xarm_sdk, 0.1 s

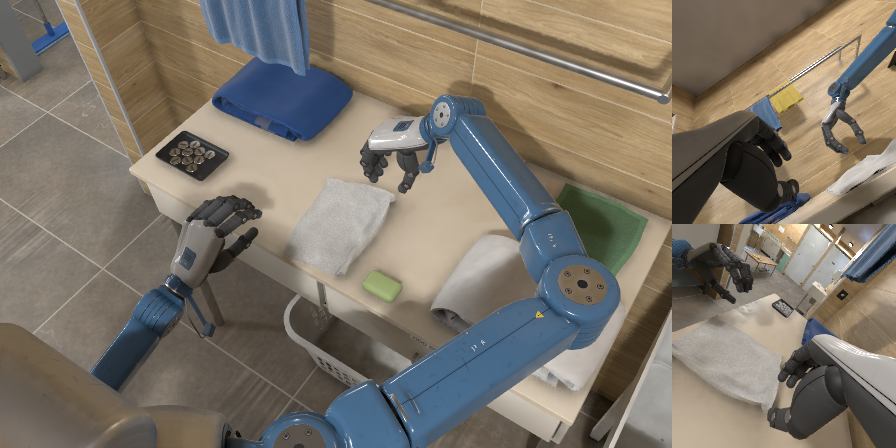R 755 -519 965, 4 4 -100, 66 75 6, 48, tips 21 32 177, 30 101 178, 6 101 178, -18 102 172, -39 105 155. L 705 -196 955, 62 -74 -28, -18 21 -96, 35, tips 21 -38 177, 30 -94 178, 6 -95 178, -18 -96 172, -39 -98 155. Camera -199 -312 2051, 62 -5 -79, -16 -98 -7
right.set_servo_cartesian([754.9, -518.8, 964.9, 176.4, 0.2, 138.6])
right.set_gripper_position(300)
right.move_thumb(21.2, 31.9, 176.9)
right.move_index(29.6, 101.3, 177.8)
right.move_middle(5.6, 101.2, 177.9)
right.move_ring(-18.0, 102.0, 172.4)
right.move_little(-39.0, 104.5, 154.7)
left.set_servo_cartesian([704.7, -195.8, 954.7, -106.2, -0.1, -140.1])
left.set_gripper_position(220)
left.move_thumb(21.2, -37.8, 176.5)
left.move_index(30.0, -94.4, 177.9)
left.move_middle(5.6, -94.5, 178.3)
left.move_ring(-17.7, -95.7, 172.5)
left.move_little(-39.2, -98.1, 155.3)

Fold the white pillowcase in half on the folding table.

right.set_servo_cartesian([744.7, -486.9, 964.2, 177.4, 0.1, 139.1])
right.move_thumb(21.2, 32.0, 176.9)
right.move_index(29.6, 102.1, 178.3)
right.move_middle(5.6, 101.2, 178.0)
right.move_ring(-17.3, 101.9, 172.6)
right.move_little(-38.8, 104.0, 155.2)
left.set_servo_cartesian([701.5, -193.3, 952.8, -100.2, -0.1, -140.1])
left.set_gripper_position(219)
left.move_thumb(21.2, -37.3, 176.3)
left.move_index(30.0, -94.9, 177.5)
left.move_ring(-17.8, -94.9, 172.4)
left.move_little(-39.1, -98.1, 155.3)
